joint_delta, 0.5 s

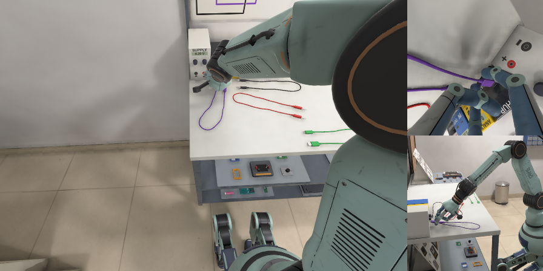R joints -17 11 102 -46 21 57, 606 118 23, 64 -3 -76, 76 -4 64, 29, tips 0 28 102, 18 10 147, -17 10 147. Torso joints 79. Base. Camera 74 205 451, 55 -4 -84, -7 -100 0

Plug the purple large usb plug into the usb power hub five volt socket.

R500500500501500499489i492496500m507495499 B500500500
